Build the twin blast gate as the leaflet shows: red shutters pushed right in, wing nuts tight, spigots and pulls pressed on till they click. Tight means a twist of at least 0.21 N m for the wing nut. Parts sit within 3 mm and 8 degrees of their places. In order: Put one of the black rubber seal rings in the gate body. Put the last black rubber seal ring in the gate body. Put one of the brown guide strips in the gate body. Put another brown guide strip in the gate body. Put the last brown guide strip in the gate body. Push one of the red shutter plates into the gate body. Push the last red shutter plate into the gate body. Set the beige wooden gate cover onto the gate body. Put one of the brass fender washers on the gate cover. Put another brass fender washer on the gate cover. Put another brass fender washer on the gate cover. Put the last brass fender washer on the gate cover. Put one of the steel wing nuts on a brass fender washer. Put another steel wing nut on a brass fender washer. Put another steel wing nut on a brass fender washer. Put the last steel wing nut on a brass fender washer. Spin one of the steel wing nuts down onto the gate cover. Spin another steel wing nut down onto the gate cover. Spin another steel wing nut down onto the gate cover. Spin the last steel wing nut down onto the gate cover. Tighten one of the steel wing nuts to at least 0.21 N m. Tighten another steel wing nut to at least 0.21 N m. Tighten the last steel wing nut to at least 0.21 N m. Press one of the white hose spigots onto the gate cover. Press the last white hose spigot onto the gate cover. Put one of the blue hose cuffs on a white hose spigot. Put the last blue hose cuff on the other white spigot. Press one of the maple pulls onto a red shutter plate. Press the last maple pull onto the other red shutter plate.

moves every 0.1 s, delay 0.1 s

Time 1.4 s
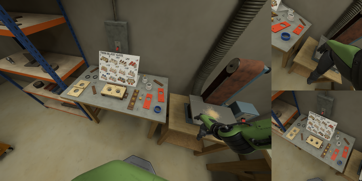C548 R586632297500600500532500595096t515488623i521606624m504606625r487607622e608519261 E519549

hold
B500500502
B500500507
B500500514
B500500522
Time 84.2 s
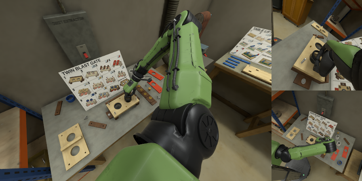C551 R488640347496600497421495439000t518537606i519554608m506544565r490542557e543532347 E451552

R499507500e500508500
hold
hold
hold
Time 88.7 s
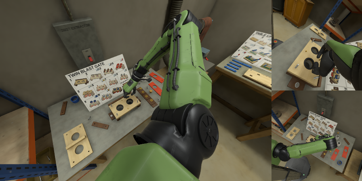C551 R487639347496600497421495439007t518531607i518563608m506543574r490540566e544533347 E451552

R498500499 B500500561
B500500568
R499499499 B500500573
B500500575
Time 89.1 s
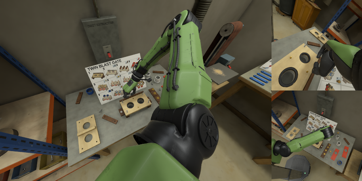C551 R487640346496600497421495439007t518531607i518563608m506543574r490540566e543533347 E451552

B500500574
B500500569
B500500563
B500500554
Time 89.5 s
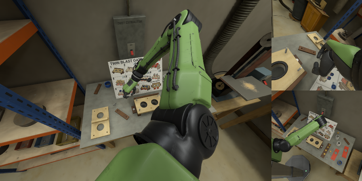C551 R487639346496600497421495439007t518531607i518563608m506543574r490540566e546533346 E451552

B500500542
R501500500 B500500529
B500500514
hold
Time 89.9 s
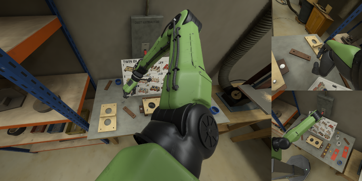C551 R487639346496600497421495439007t518531607i518563608m506543574r490540566e544533347 E451552

R501500500
hold
hold
hold
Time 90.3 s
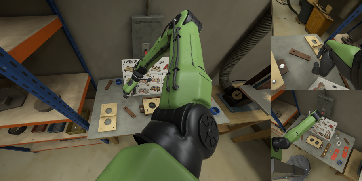C551 R487639347496600497421495439007t518531607i518563608m506543574r490540566e542533347 E451552

R499502493500498500500t499494500i499506500
R499504485500496500500t498489499i498513499
R499505476500495500500
R498505470500493500500t499491500
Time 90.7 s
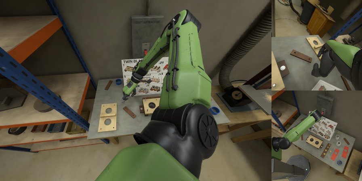C551 R487641342496600497423495436019t516524606i517571608m506543574r490540566e542533347 E451552

R499505468500492500500
R501504470500492500500
R501503475500494500500
R501502481500496500500
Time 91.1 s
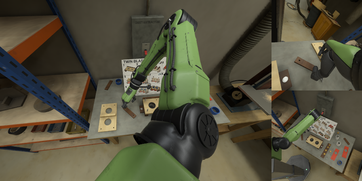C551 R487643330497600497430495428027t516517606i516576607m506543574r490540566e539533348 E451552

R501500490
hold
hold
R500500500
hold
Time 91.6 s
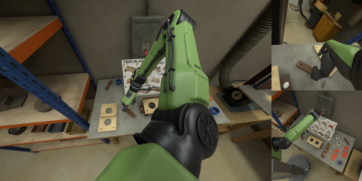C551 R487643326497600496432495427027t516517607i516576607m506543574r490540566e538533348 E451552

hold
R500502500e501503500
R500509500e501509500
R500517500e500517500
R499524500e500522500
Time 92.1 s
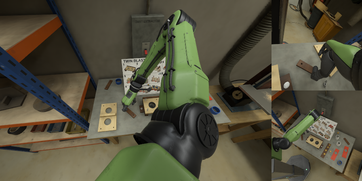C551 R488643326497600496432495427027t516517607i516576607m506543574r490540566e538532348 E451552

R499527500e501524500
R498526500e501524500
R498525500499499501500e501523500
R498522500e500522500
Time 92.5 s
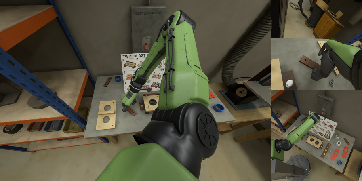C551 R488644326497600497432496427027t516517607i516576607m506543574r490540566e538532348 E451552

R498516500e499517500
hold
hold
R500499499
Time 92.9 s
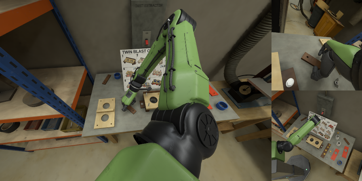C551 R487643326496600496433495426027t516517607i516576607m506543574r490540566e538533348 E451552

hold
hold
R500502499501500499500
R501504499502501498500
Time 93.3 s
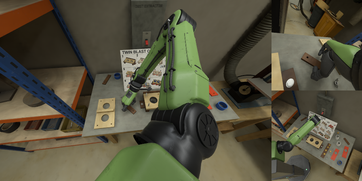C551 R487643326496600496433495426027t516517607i516576607m506543574r490540566e538533348 E451552

R501505498502501498500
R501504498502500498500
R501502499502500499500
R500501500
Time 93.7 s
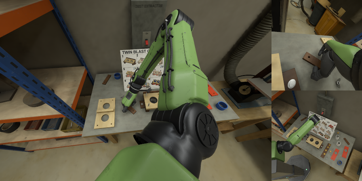C551 R488645325499600499432499427027t516517607i516576607m506543574r490540566e536533348 E451552

hold
hold
R499502500e500503500
R499506500e500507500
R500509500e500509500
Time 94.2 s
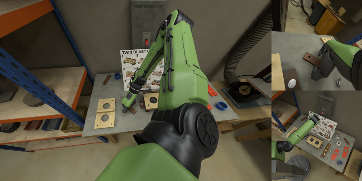C551 R488645325499600500432499427027t516517607i516576607m506543574r490540566e536533348 E451552

R500507500e500507500
hold
hold
hold
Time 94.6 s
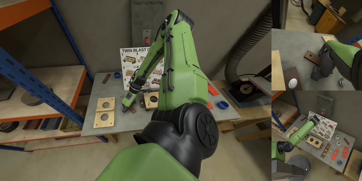C551 R488645325499600500432499427027t516517607i516576607m506543574r490540566e536533348 E451552

Rt500501500
Rt501505500i501495500
hold
Rt501505500
Ri500495501
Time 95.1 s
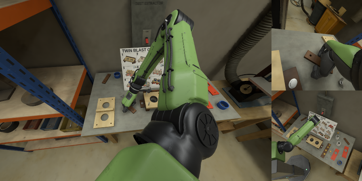C551 R488645325499600500432499427021t517521607i517572607m506543574r490540566e536533348 E451552

hold
Ri500495500
Rt500503500i501495500
Ri501495500
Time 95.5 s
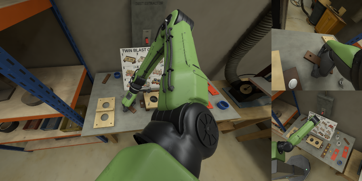C551 R488645325499600500432499427017t517523607i517567608m506543574r490540566e536533348 E451552

Rt500500499i500499500
Rt500502499i500498499m500500499r500500499
R500500500t500504498i500496497m500500497r500500497
Ri501496498
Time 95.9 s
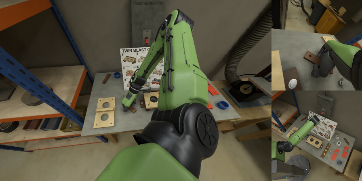C551 R488645325499600500432499427015t517524606i517566608m506543574r490540566e536533348 E451552

Rt500504499i501494498m500500497r500500497
Rm500500497r500500497
Rm500500497
Rm500500497r500500497
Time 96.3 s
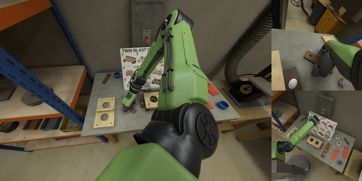C551 R488645325499600500432499427014t517526607i517566608m507543570r490540562e536533348 E451552

hold
Rm500500497r500501497
hold
Rm500500497r500501498
hold
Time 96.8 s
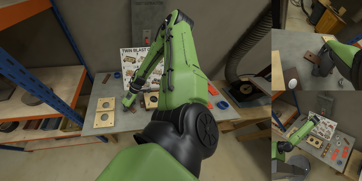C551 R488645325499600500432499427014t517526607i517566608m507543566r490541558e536533348 E451552

Rm500501498r500501499
hold
R500498500
R500493500e500493500
R500489499e500489500
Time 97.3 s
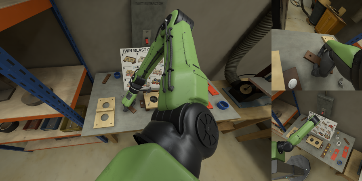C551 R488645325499600500432499427014t517526607i517566608m507544563r490542557e536533348 E451552

R500490499e500490500
hold
hold
hold
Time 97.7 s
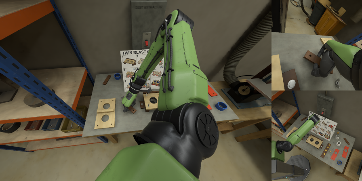C551 R488645325499600500432499427014t517526607i517566608m507544563r490542557e536533348 E451552

hold
hold
R500498500
R500493500e500494500
R500486500e500486500
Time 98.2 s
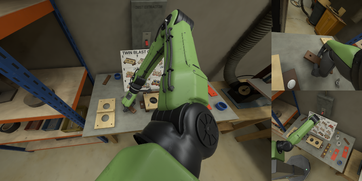C551 R488645325499600500432499427014t517526607i517566608m507544563r490542557e536533348 E451552

R500479499e500480500
R500473499e500476500
R501470500e500475500
R501473500e500477500
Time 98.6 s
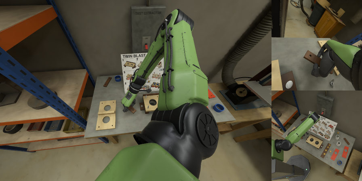C551 R488644325499600500432499427014t517526607i517566608m507544563r490542557e536532348 E451552

R502475500e500477500
R503476500e500478500
R503476500e500478500
R502481500e501480500
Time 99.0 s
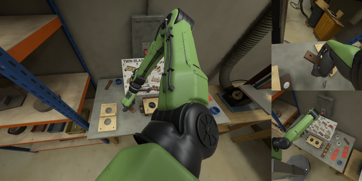C551 R487644325499600499432498427014t517526607i517566608m507544563r490542557e536532348 E451552

R502489500e500488500
hold
hold
hold
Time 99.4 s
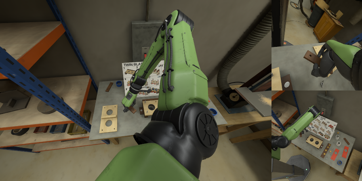C551 R488645325499600500432499427014t517526607i517566608m507544563r490542557e536533349 E451552

hold
hold
R500500503500502500500
R500501508500506500500
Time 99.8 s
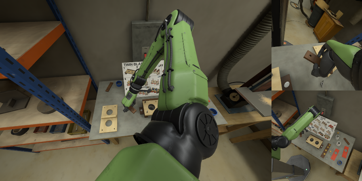C551 R488645325499600500432499427014t517526607i517566608m507544563r490542557e536533348 E451552

R500502514500509501500
R501502517500511501500
R502502518500512501500
R502503517500512501500
